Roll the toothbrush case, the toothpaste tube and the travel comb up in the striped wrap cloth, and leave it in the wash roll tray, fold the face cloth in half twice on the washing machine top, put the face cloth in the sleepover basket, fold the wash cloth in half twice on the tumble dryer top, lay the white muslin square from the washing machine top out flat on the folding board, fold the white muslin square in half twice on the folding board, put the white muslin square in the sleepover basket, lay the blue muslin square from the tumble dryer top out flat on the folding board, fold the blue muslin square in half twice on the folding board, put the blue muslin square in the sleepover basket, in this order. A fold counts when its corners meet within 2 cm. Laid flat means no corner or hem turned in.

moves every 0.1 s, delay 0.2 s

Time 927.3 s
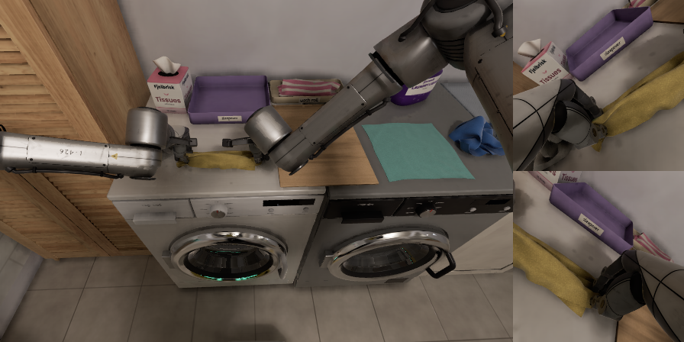C549 R501631376500600501500499600000t518548632i525563635m506559634r489557631e567523331 L448631376500600500500500400000t518452632i525438636m506441635r489446632e374554307 E500549

Rt500512495 Lt501486494
Rt501512495 Lt501486494
Rt501512495 Lt501486494
Rt501512495 Lt501486494
Rt500512495 Lt501486494
Rt500512495 Lt501486494
R501502498501500500500t500509496i498490497m500498499r500501500 L501502498t500489496i499511496m500504498r500499500
R501502497502500500500t499500500i499494499m500500501r500503500 L501502497501500500500t500497499i499507498m500501499r500496500
R501502496503500500500t498491502i500501500m501504501r500507500 L501502496t498508501i500499499m500496500r500492500
R501503495503500500500t498491502i500499500m501503501r500505500 L500502496501500500500t499507502i499501500m500498501r500495500
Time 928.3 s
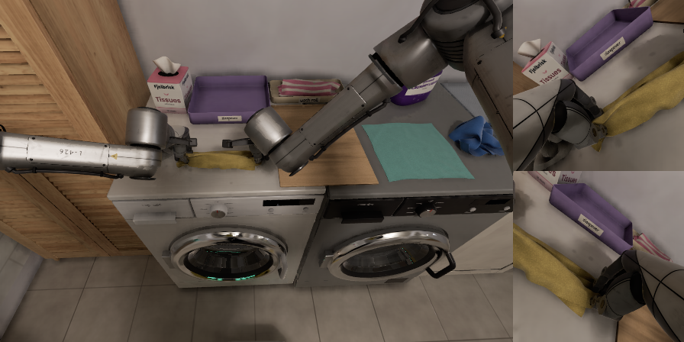C549 R501631376500600502500498600000t518548632i525563635m506559634r489557631e567523331 L448631376500600501500501400000t518453633i525438636m506441635r489445632e374554307 E500549

R501502495t498488502i500504500m501507501r500506500 L500501496501500500500t498511502i500497500m500495501r500494500
R501502495501500500500t499494501i500502500m500504501r500501500 L500500496m500497501r500498500
R501503496501500500500t498491501i500505500m500507501r500504500 L501501496t498510501i500494500m500493501r500495500
R501502496t499493501i500503500m500504501r500501500 L501501496t499506500i500497500m500497500r500499500
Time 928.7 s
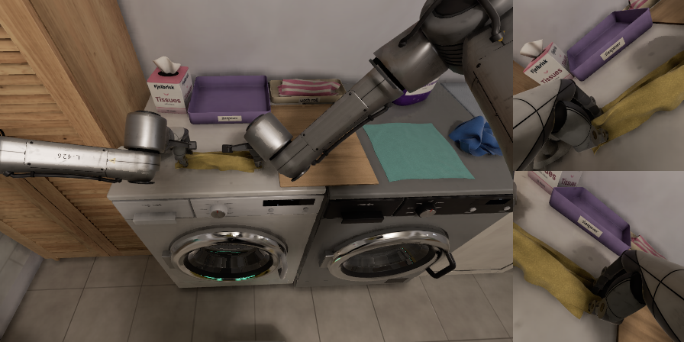C549 R501631375500600506500494600010t517538634i525564635m507564635r489564631e568524331 L448631375500600502500502400007t517461634i525437635m506437635r489437632e373555306 E500549

R501502496t498489501i500506500m500507500r500505500 L501501496t499508500i500497500m500494500r500496500
R501503497499500500500i500503500r500502500 L501501496i500499500r500498500
R501502497t498488501i500503500m499507500r500505500 L501501496t499509500i500497500m500493500r500495500
R501502496t498488501i500501500 L501501496i500497500
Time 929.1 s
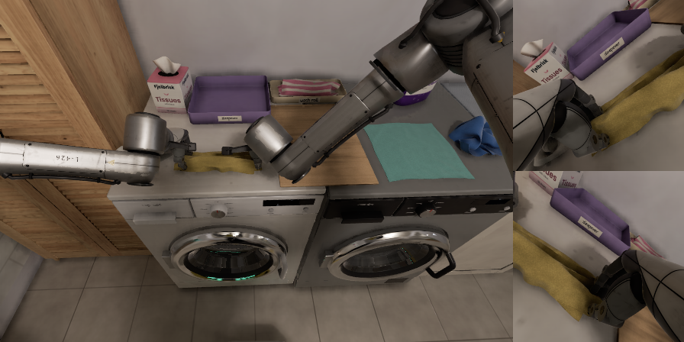C549 R501631374500600507500493600019t516534634i525570635m507570635r489568631e568525332 L448631374500600502500502400019t516467634i525433635m506432635r489434632e373555305 E500549

R501502496t498486501i500504500m500506500r500506500 L501501496t499509500i500493500m500492500r500494500
R501502496i500502500m501500500r500503500 L501501495i500494500
R502502496t498488500i500504500m501500500r500504500 Lt499509500i500491499m500492499r500494500
R502502496t498490500i500503500m500499500r500503500 L501501496i500492499
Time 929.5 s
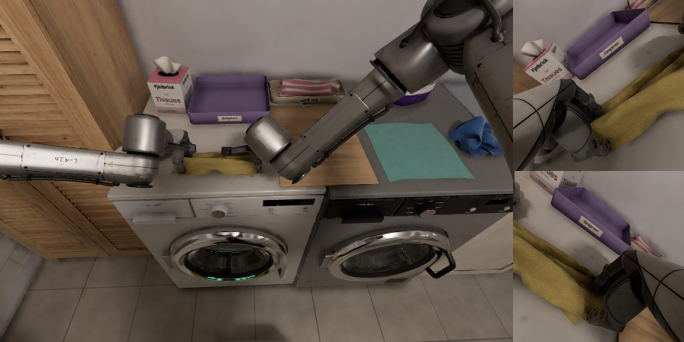C549 R501631373500600506500494600033t515526634i525573635m506577635r489573631e568524331 L448631373500600502500502400033t514475634i525428635m506424635r489428632e373555305 E500549

R501502497500500500500t498491500i500504500m500502500r500504500 L501501496t498509500i500492500m500494500r500493500
R501502497t499492500i500503500m500503500r500504500 L501500495t499509500i500496501m500498501r500494500
R501502496500500500500i500503500m500504500 L501501495t498510500i500497501m500498501r500493500
R501502496t499496501 L501501496t499506500i500499500
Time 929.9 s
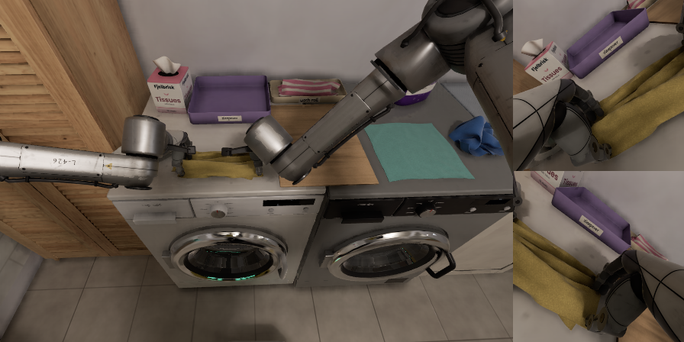C549 R501631372500600506500494600043t513518634i525577635m507577635r489578631e568524331 L448631372500600502500502400049t513482633i525418635m507417635r489421632e372555304 E500549

R501502497500500500500t500500501i500499500m500499500r500499500 L501502497t499504500
Rt501508500i500495500m500497500r500495500 Lt501493500i500503500m500501500r500503500
Rt501514498i499492499m500495499r500493500 Lt501486500i500506500m500503500r500506500
Rt501516498i499493499m500496499 Lt502480498i499509499m500505499
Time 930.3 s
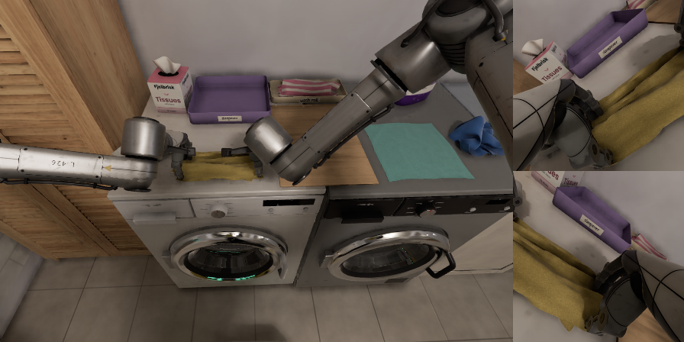C549 R501631371500600505500495600046t513517634i525578635m507579635r489579631e569524331 L448632371500600502500502400057t512489633i525416635m507416635r489416632e372555304 E500549

Rt500510499m500496500r500495500 Lt501482498i499508499m500505499r500504500
Rt499502500r500496500 Lt500491499m500504500r500504500
Rt499498501i501499500m500498500r500496500 Lt499500501i500502500r500505500
Rt499497501r500497500 Lt499503501m500502500r500505500
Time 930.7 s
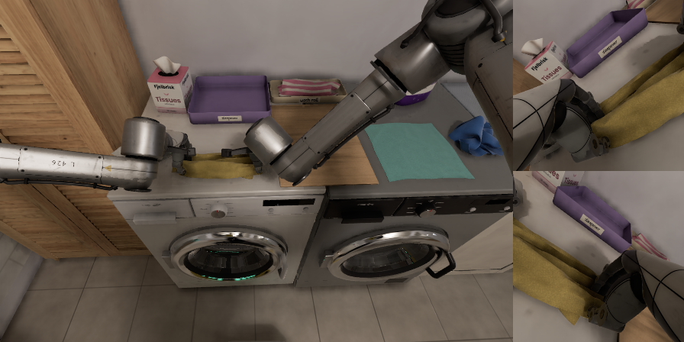C549 R501632371500600505500495600025t516531632i524571634m507573635r489571631e568524331 L448632371500600502500502400030t516469632i524425634m506421634r489422632e372555304 E500549

Rt499497501m500499500r500497500 L500501498499500500500t499503501m500502500r500504500
Ri500500501 Lt499504501r500503500
Rt499496501m500499501 Lt499504501m500501501
Rr500499500 Lt499504501
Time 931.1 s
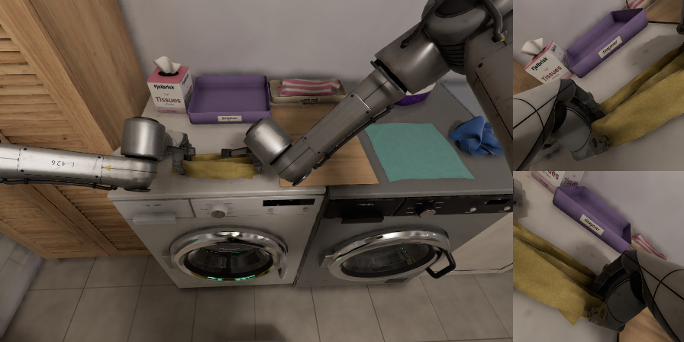C549 R501631371500600505500495600024t515531633i525570635m507572635r489567631e568524331 L448632371500600502500502400029t515470633i524426635m506424634r489428632e372555304 E500549

R501496498t499496501i500502500m500501500r500502500 L501496499t499504501r500501500
R502490498t499497501r500504500 L501490499i501500501
R502485499t499496501i500506500m500505500r500510500 L500485499m500501500
R502484499t499494500i500509500m500509500r500511500 L500483499t500502500i500497500m500499500r500493500
R504485502499500500500t499494500i500508500r500510500 L498484502t499505500i500494500m500495500r500490500
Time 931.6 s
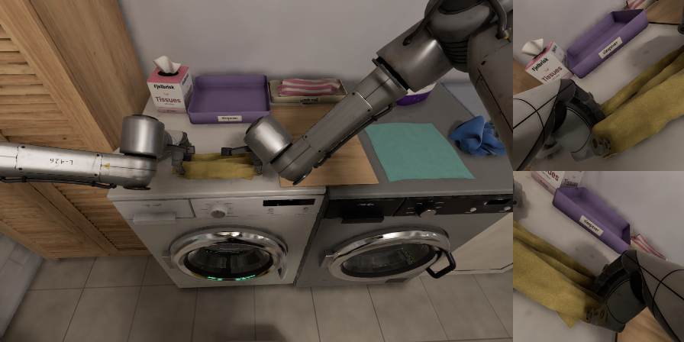C549 R501630371500600505500495600029t515527634i525571635m507572635r489568631e569523331 L448630370500600501500501400032t515474634i524426635m506424635r489430632e372554304 E500549

R506487505i500505500r500506500e503487496 L495487505t500501500i500498500m500499500r500495500
R508488507499500500500 L492488507499500500500t500502500i500497500m500497500r500496500
R509489507499500500500 L491488507i500499500m500499500
R510489507498500500500 L492487507t499504500i500496500m500496500r500496500
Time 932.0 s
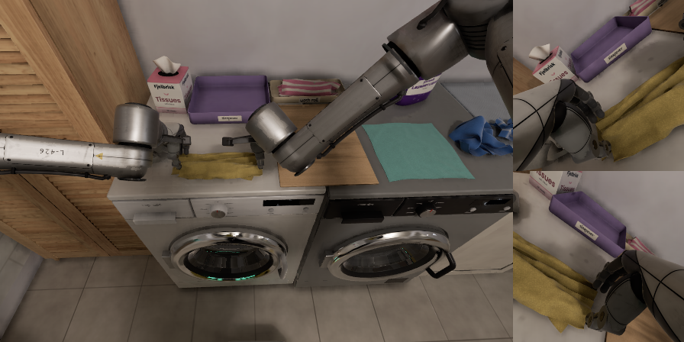C549 R503624372500600504500496600043t514521634i525580635m507581635r489581631e571518329 L446624372500600502500502400039t514477634i525422635m506421635r489422632e370550303 E500549

R510489506 L493488507t500501500i500499500m500499500r500499500
R509488507499500500500 L492488507499500500500t500502500i500499500m500499500r500499500
R509489507499500500500 L492488506
R506492504499500500500 L495492504
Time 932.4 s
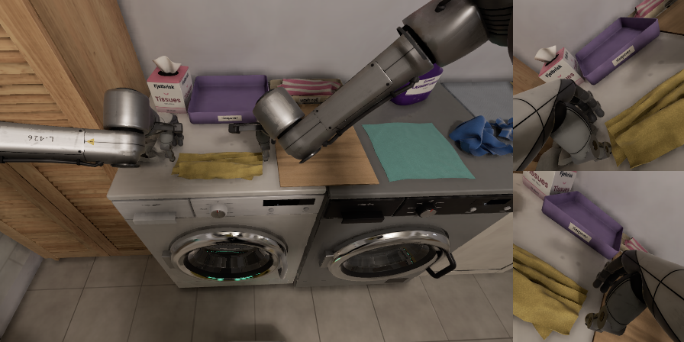C549 R506619375500600502500498600044t514521634i525581635m507581635r489582631e574513327 L442619375500600500500500400044t514479634i525419635m506419635r489419632e369546301 E500549

Le502496502
hold
L501498499
R501500499 Lt500501500i500499500m500499500r500499500
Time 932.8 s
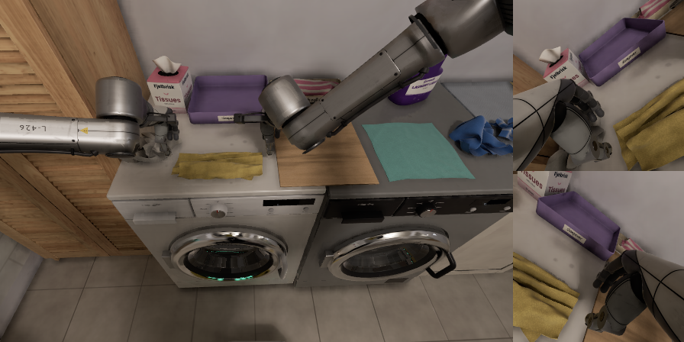C549 R508616377500600501500499600044t514521634i525581635m507581635r489582631e576511326 L440616377501600499500499400045t514480634i525419635m506419635r489419632e369543301 E500549

R498502498t500498500i500502500m500502500r500502500 L504502497t500502500i500498500m500498500r500498500
R496505496t500499500i500501500m500501500r500501500 L507505496t500501500m500499500
R494507495t499497500i500503500m500503500r500503500 L509508495t500503500i500497500m500497500r500497500
R494508495t500499500i500501500m500501500r500501500 L509508495501499500500t500501500i500499500m500499500r500499500
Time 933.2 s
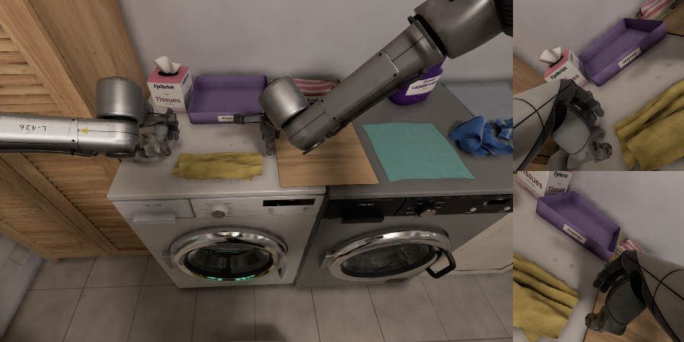C549 R508617377500600501500499600045t514520634i525581635m507582635r489582631e575511326 L440617377500600500500500400046t513481634i525418635m507418635r489418632e369543301 E500549

R494508495t499496500i500503500m500503500r500503500 L509507494t499504500i500496500m500496500r500496500
R494508494t500499500i500501500m500501500r500501500e489507504 L509507494t500501500i500499500m500499500r500499500
R493508494t499496500i500504500m500504500r500504500 L509507494t499504500i500496500m500496500r500496500
R493507494t500499500i500501500m500501500r500501500 L509507494t500501500i500499500m500499500r500499500
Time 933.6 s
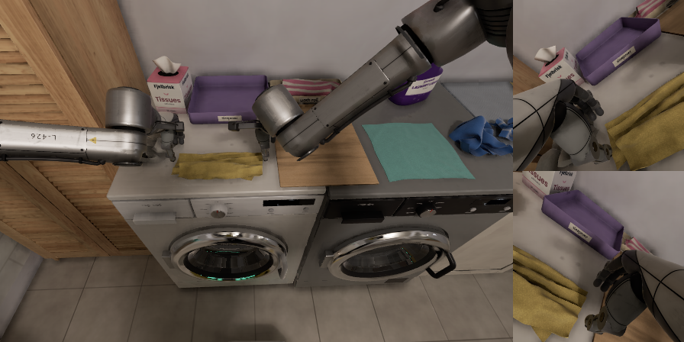C549 R505620376500600501500499600050t513518634i525584635m507584635r489584631e573515328 L444620375501600500501500400051t513483634i525416635m507416635r489415632e370546302 E500549

R494508495t499497500i500503500m500503500r500503500 L508508494t499504500i500496500m500496500r500496500
R495508496501500500500i500502500r500502500 L508508495501500501500
R497510497 L506509497i500497500
R499510499t500499500i500501500 L504510498
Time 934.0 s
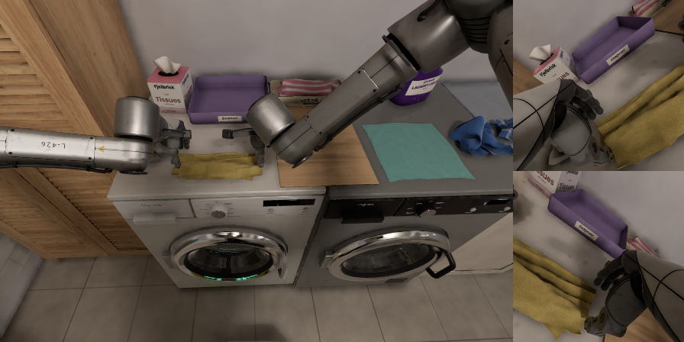C549 R502624374500600501500499600055t513515634i525586635m507587635r489587631e569517329 L447624373500600501501501400057t513486634i525413635m507412635r489412632e372550304 E500549

R500511500 L502511499
R500511499 L502511499
R501507499 L501507499
R501502499 L501502499
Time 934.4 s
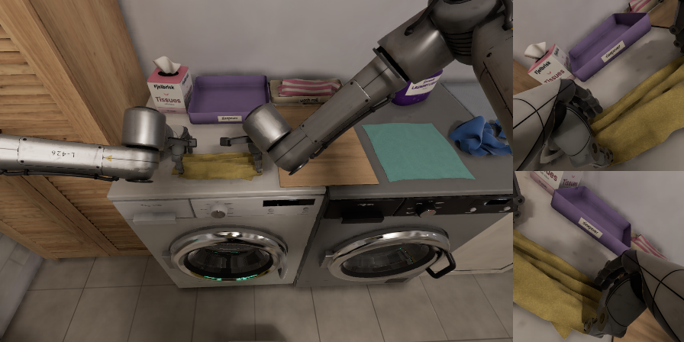C549 R501629373500600501500499600059t512513634i525588635m507588635r489589631e568521330 L448628372500600501501501400062t512488634i525410635m507410635r489410632e373553305 E500549

hold
hold
hold
R501501499 L501501499
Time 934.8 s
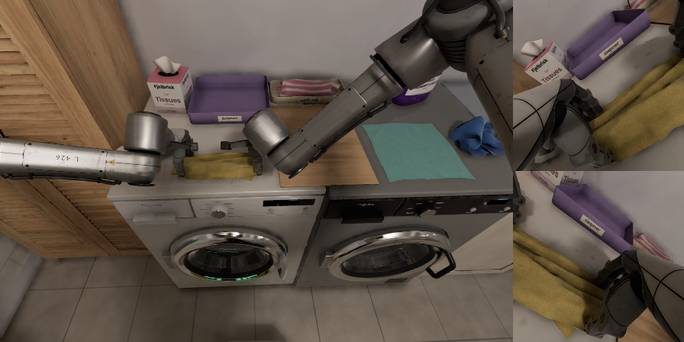C549 R501631373500600501500499600059t512513634i525588635m507588635r489589631e568523331 L449631373500600501501501400062t512488634i525410635m507410635r489410632e373555305 E500549

R501503499 L501503499
R501504499 L501504499
R501504499 L501504499
L500504499
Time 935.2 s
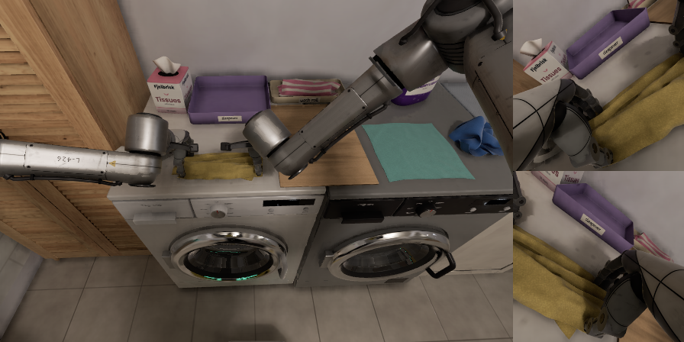C549 R501631374500600502500498600059t512513634i525588635m507588635r489589631e568524331 L449632373500600501501501400062t512488634i525410635m507410635r489410632e373556305 E500549

Rm499501501
R501503499
hold
L500503499
hold
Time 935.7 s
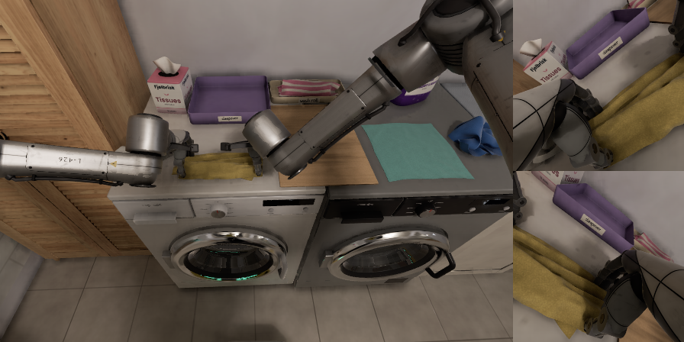C548 R500632374500600502499498600059t512513634i525588635m506588635r489589631e568524332 L449632373500600501501501400062t512489634i525410635m507410635r489410632e373556306 E500549

Rt500499500
hold
Rm500501501
R501502499499501500500 L500503499499500500500m500499500
L500503499498500500500
R501502499499500500500 Lm500499501
L500502499
Rm500502501
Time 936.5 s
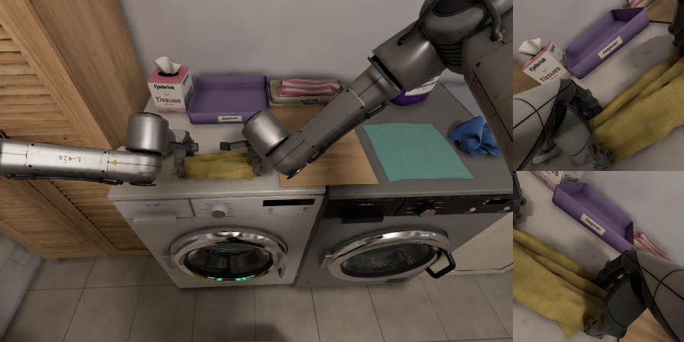C549 R500631374501600501500499600060t512513634i525588635m506588635r489589631e568524332 L449632373500600500501500400062t512489634i525410635m507410635r489410632e373556306 E500549

R502503499
hold
R502502499 L501503499i499500501
Rt500501500
Lm500498501
Rm500502500 Li500499500
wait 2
L499503498499500500500i501499500
Rm500502501 L500503498500500500500
Li501499499
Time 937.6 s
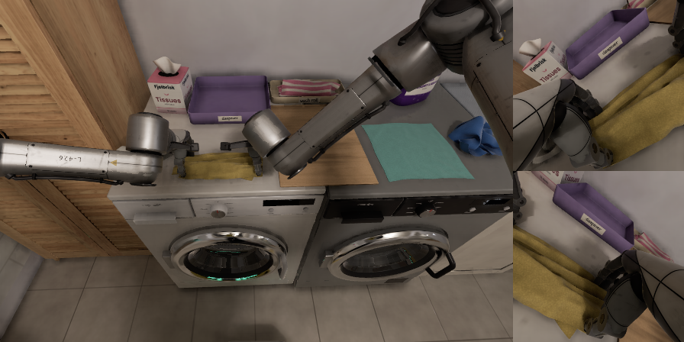C548 R501632374501600501500499600060t512513634i525589635m506589635r489589631e568524332 L449632373500600501501501400062t512488634i524410636m506410635r489410632e373556306 E500549

R501503499
L500503499
R501502499
Li500501500
hold
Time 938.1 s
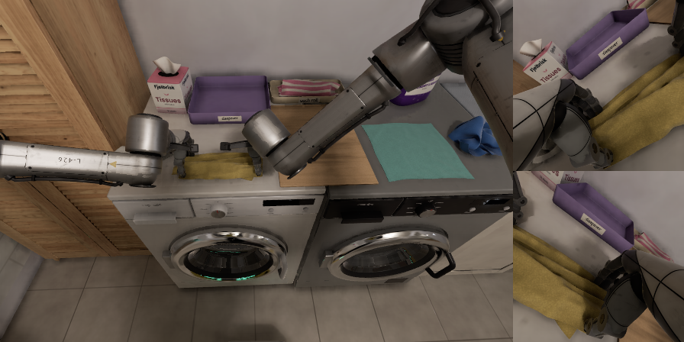C549 R500631374501600501500499600060t512513634i525589635m507589635r489589631e568524332 L449632373500600502500502400063t512489634i525410635m506410635r489410632e373556306 E500549

R502502499499500500500m500502502
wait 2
R501503499
Rt500499500i500501500m500503501r500501500 Lt500501500i500499500r500499500
R501503498t500497500i500503500m500505501r500503500 L500503498t500503500i500497500m500496500r500497500
R502503497500500500500t500499500i500501500m500504501r500501500 L500503497t500501500i500499500m500497500r500499500
R502503496t499496500i500503500m500507500r500504500 L500503496t499505500i500497500m500494500r500496500
R501502496t500499500i500501500m500505500r500501500 L500502495t499503500i500500501m500497500r500499500
R501502496t499495500i500504500m500508500r500504500 L500503495t499507500i500497501m500494501r500497500
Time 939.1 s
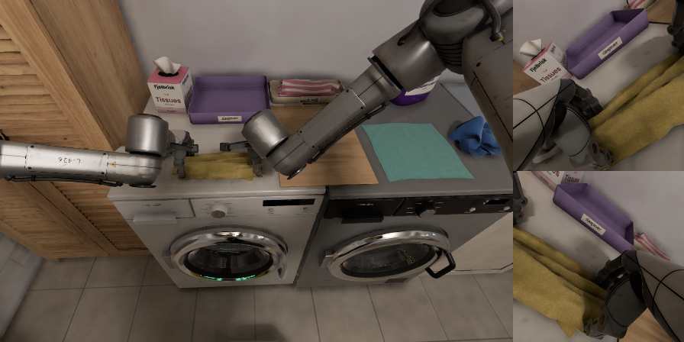C549 R500631373501600502500498600062t512512634i525590635m506590636r489591631e568524332 L449632373500600501501501400065t512489634i525408635m506408635r489408632e373556306 E500549

R501502496t500497500i500501500m500504501r500501500 L500503496t499504500i500499500m500497501r500499500
R501502495t499493500i500503500m500507501r500504500 L500503495t499507500i499496500m500494501r500496500
R501502495t499496500i500501500m500504501r500501500 L500503495t499505500r500497500
R501503495t499493499i500504500m500507500r500504500 L500503496t499508499i500495500m500493500r500495500
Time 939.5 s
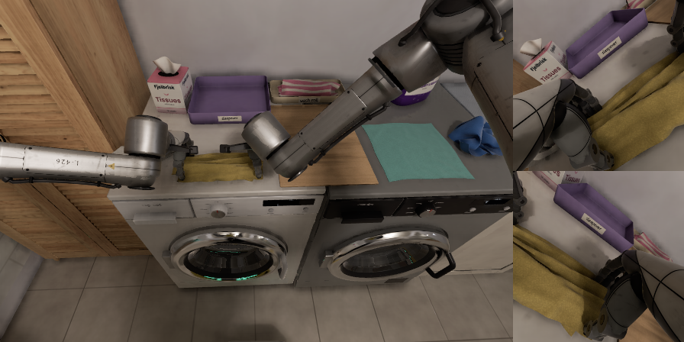C549 R501631372501600502500498600070t512509634i525593635m507596635r488594631e568524332 L449632371500600501500501400073t511494634i525405636m507404635r489405632e373556305 E500549

R501503496m500505500 L500503496t499506499
R501502496t499492499i500506500m500507500r500506500 L500503496t499508499i500495500m499491500r500494500
R501502496t499495500i500503500m500504500r500503500 L501502496t499505500i500497500m499494500r500497500
R501502496t499494500i500505500m500507500r500505500 L501502496t499506500i500494500m499492500r500495500
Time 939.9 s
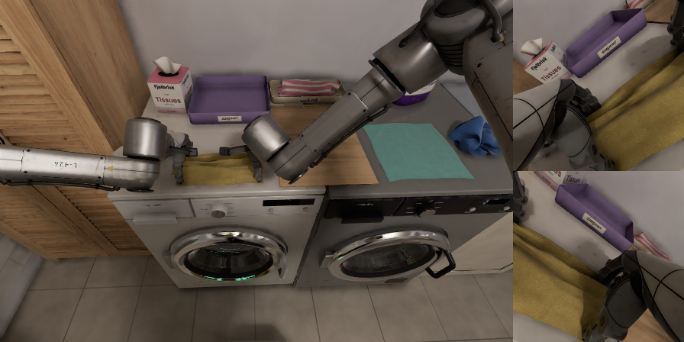C548 R500632371501600502500498600081t511502633i525597635m506601635r488598631e568525332 L449632370500600502501502400086t510501633i525400636m507398635r488400632e372557305 E500549

R501502496t499496500i500507500m500509500r500507500 L500503496t499506499i500493499m500492500r500495500
Rt499496500i500507500m500509500r500507500
R501502498t499497500m500507500 L500502498t500502500i500497500
Rm500504500 Lt500495502i500502501m500501501r500501499
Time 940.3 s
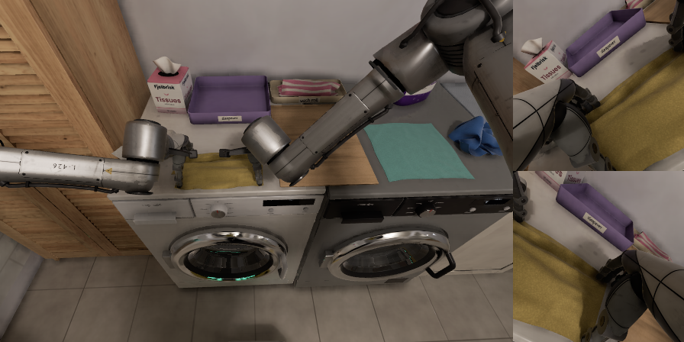C549 R501632369501600502500498600094t510495633i525604635m506608635r488604631e568525332 L449632369500600502501502400102t509509633i525393635m506389635r488394632e372557304 E500549

Rm500502500 Lt501489503i500507502m500505501r500504499
Rm500501500 Lt501483503i500510502m500507501
Rm500502500 Lt501478503i500512502m500509501
Rt500506502i500497501m500498501r500496500 L500503499500500500500t500481502
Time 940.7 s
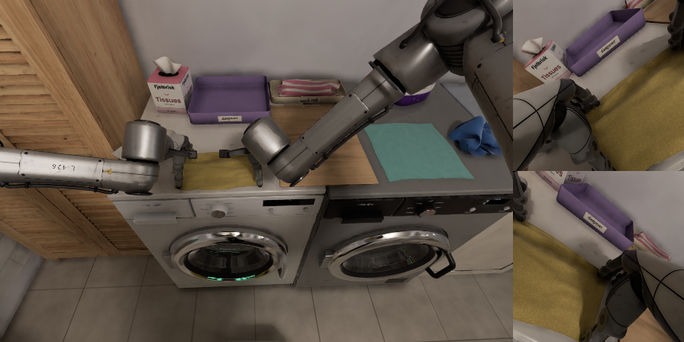C549 R501632369501600502500498600100t509493634i525608635m507612635r488608631e568525332 L449632369500600502501502400102t509508634i525392636m506387635r488394631e372557304 E500549

Rt500509502i500495501m500497501 Lt499489500i500505500m500503500
Rt500510502m500496501 Lt499496500i500501500r500501500
Rt500510501i500496501 Lt499499499i500499499m500499500r500502500
Rt500510501i499496501m500496501 Lt499501499i500499499r500503500
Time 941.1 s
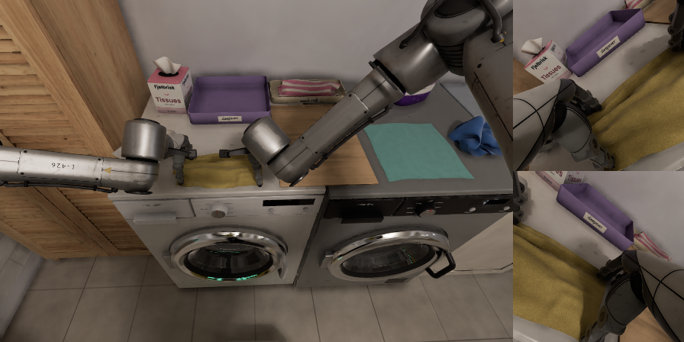C548 R500632369501600502500498600096t510496635i525606636m507611635r488605631e568525332 L449631369500600501500501400079t511494636i525402637m506396636r488396631e372557304 E500549

Rt499508500 Lt499501499i500498499
Rt499504500m500497500r500499500 Lt499501499i500499499m500500499r500503501
Rt499501500i500499500m500498500 Lt499502500r500503501
Rt499499499r500498500 Lt499501500m500501500r500503500
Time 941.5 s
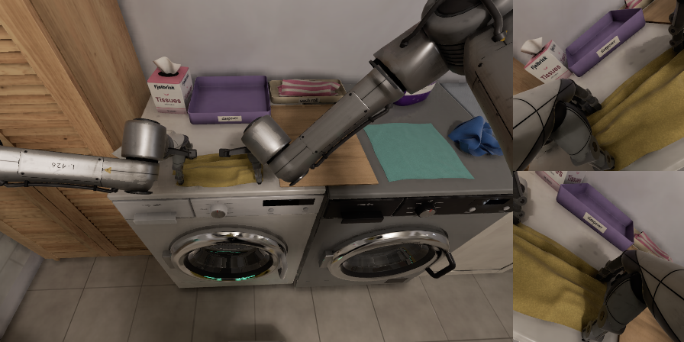C548 R500632369501600502500498600085t511505636i524602637m507609636r488604631e568525332 L449632369500600501500501400081t511495635i525401636m506395636r488399631e372557304 E500549

Rt499497499i500501499 Li500501500m500502501r500503500
Rt499497499 Lt500501499
Rt499497499r500498500 L501498499500500500500t500502499m500501500
L500494499
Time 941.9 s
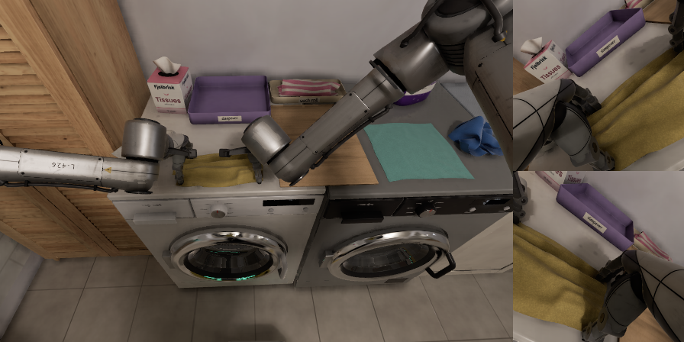C549 R500632369501600502500498600086t511503635i524602636m507608635r488603631e568525332 L449632369500600501500501400081t511496635i525401636m506396635r488403631e372557304 E500549

Rr500498500 L500490499t500501500
Rm500498500 L498488499t500501500i500498500r500498500
Rr500499500 L496488501t500499500i500499500m500502500r500497500
Rt500499500r500499500 L494490502t500498500i500501500m500501500r500497500
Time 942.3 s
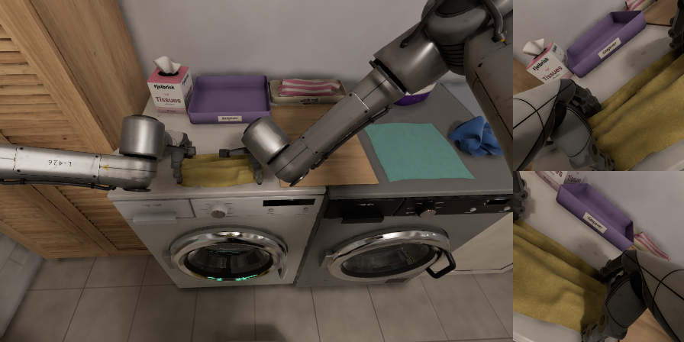C549 R501632369501600502500498600088t510501634i524603636m507608635r488600631e568525331 L448629368500600501500501400083t511498634i525401636m506397635r488404632e371555303 E500549

L492492503t500493500i500504500m500502500r500502500
L492492503t500498500i500502500m500503500
L492492503t501496500i500504500m500506500r500505500
L492492503499500500500t501496500i500504500m500509500r500505500
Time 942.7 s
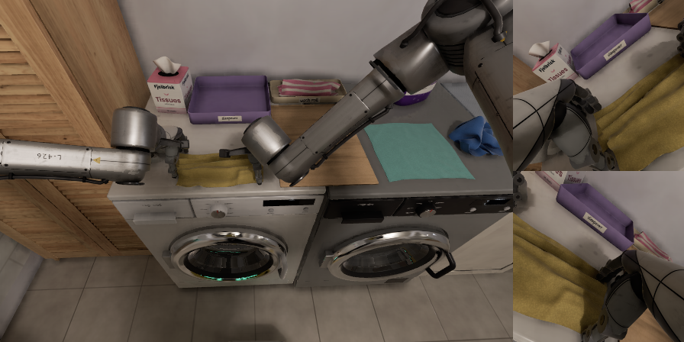C549 R501632369501600502500498600089t510500634i524603636m507607635r488600631e568525331 L445625370500600501500501400077t511494634i525403636m506399635r488402632e370552302 E500549

L492492503t501494500i500505500m500510500r500506500
L492492503t501492500i500507500m500511500r500505500
L493493503t501496500i500504500m500505500r500505500
Rt500499500 L496495502t501496500i500504500m500505500r500505500
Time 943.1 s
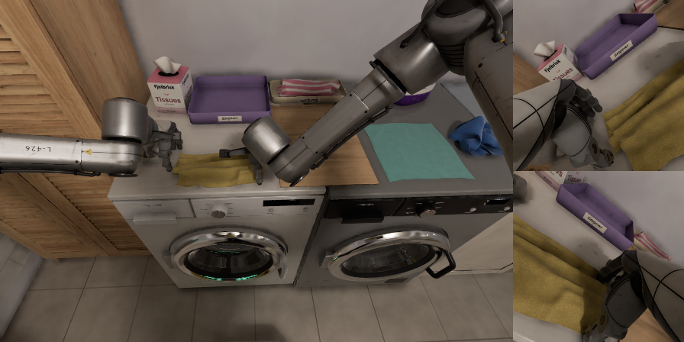C549 R501632369501600502500498600089t510500634i524603636m507607635r488600631e569525331 L441622371500600500501500400064t512489634i525408636m506410635r489409632e368549300 E500549

Lt501497500i500505500r500505500
Lt501497500
Lt500496500m500501500
R501501498 Lt500499500m500501500r500502500
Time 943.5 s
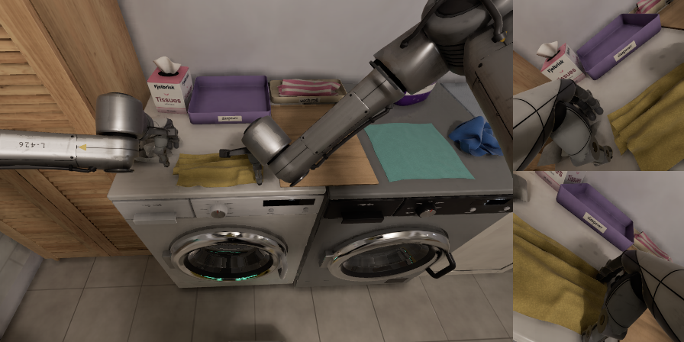C549 R501632369501600502500498600090t510500634i524603636m507607635r488600631e569525331 L440621372500600500500500400052t513484634i525415636m506416635r489415632e367548299 E500549

R501497498t500499500r500501500 L504500497i500501500
R501492498m500497501r500504500 L507501495t500495500i500504500m500502500r500503500
R501488499t500502500i500501500m500499500r500502500 L509501494t500499500i500502500m500501500r500502500
R502488498t500508500i500497500m500498500r500499500 L509500493501501500500t501497500i500504500m500504500r500503500
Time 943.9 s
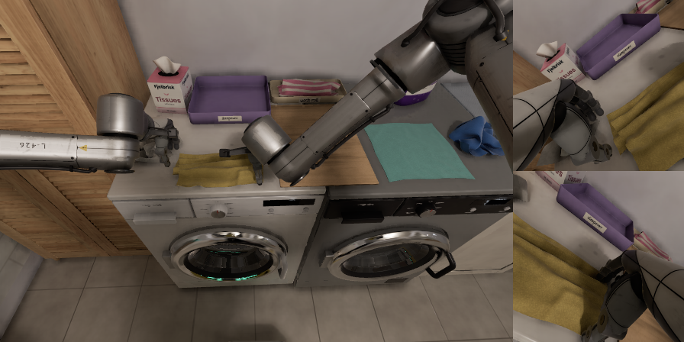C549 R501631369501600502500498600090t510499634i524603636m507606635r488600631e569524331 L441621371500600500501500400049t513482634i525417636m506417635r489417632e367548299 E500549

R503491497500498500500t500516501i500493501m500496500 L508500493t500496500m500501500e504502505
R503494497500496500500t500499500i500501500m500498500r500499500 L508501493501500501500t501491499i500506499m500502500r500502500e505501506
R504496497500496501500t500498499i501500499m500496500r500497500 L508501493t500499500i500501500m500502500
R504497497501496501500t500499499i501498499m500494500r500493500 L508502493501500500500t500499500i500502500m500501500r500501500
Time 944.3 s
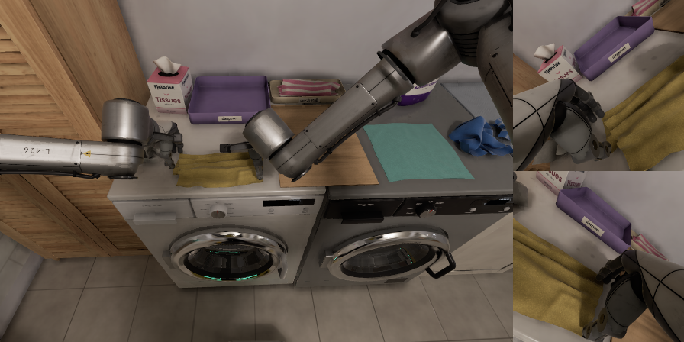C549 R501627368501600501498499600076t512509635i524599636m507603635r488600631e570521330 L444622369500600501500501400041t514477634i525421636m506420635r489420632e368549300 E500549

R504496496501496500500t501506499i500492499m500491500r500490500 L506502492t500503500i500499500m500502500
R504496496501496500500t501509500i500490500m500490500r500490500 L505503491501500500500t500501500r500501500
R504496496500496501500t502510500i500490500m500489500r500490500 L505503492
R504497496500497501500t502510500i500490500m500489500r500495500 L506503492i500501500r500501500
